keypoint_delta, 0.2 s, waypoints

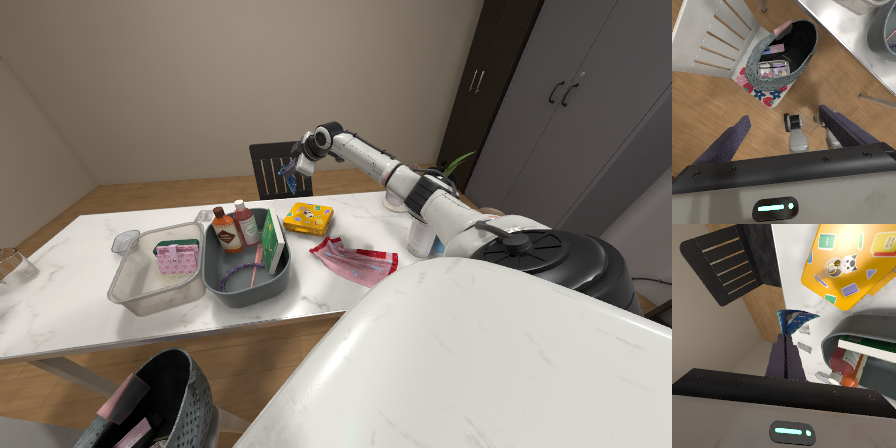R -170 354 719, -59 64 49, -15 51 -85, 2. L -383 268 -14, 0 100 0, 59 0 81, 128. Camera 1311, 0 63 78, 100 0 0

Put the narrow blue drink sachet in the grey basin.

R476484463506514491520523487 L500500500
